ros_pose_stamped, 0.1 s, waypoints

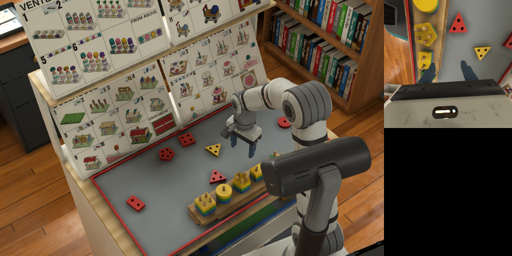R 488 11 960, 0 0 -100, 90 44 0, 63. Base. Camera -503 559 2299, 63 -24 -74, -38 -92 -3
pose: {position: {x: 0.4883, y: 0.0106, z: 0.9604}, orientation: {x: 0.527, y: 0.850, z: -0.001, w: 0.000}}
gripper: {position: 0.0634}
base: {forward: 0.0000, left: 0.0000, turn_left: 0.000}

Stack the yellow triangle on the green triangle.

pose: {position: {x: 0.5199, y: 0.0257, z: 0.9590}, orientation: {x: 0.470, y: 0.883, z: 0.000, w: 0.001}}
gripper: {position: 0.0658}
base: {forward: 0.0008, left: 0.0000, turn_left: 0.000}
